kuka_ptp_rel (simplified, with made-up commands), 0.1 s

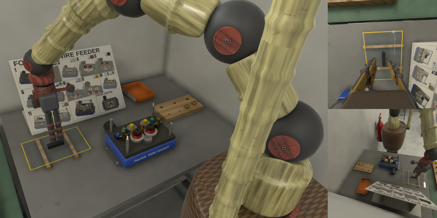R joints -35 41 28 64 0 47 -62, 606 410 89, -1 -1 -100, 99 12 -1, 38. Torso joints 281. Base. Camera -198 441 726, 71 -42 -57, -46 -88 8

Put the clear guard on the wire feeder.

PTP_REL {A1 -0.03, A2 0.43, A3 -0.04, A4 -0.32, A5 0.01, A6 -0.08, A7 0.02}
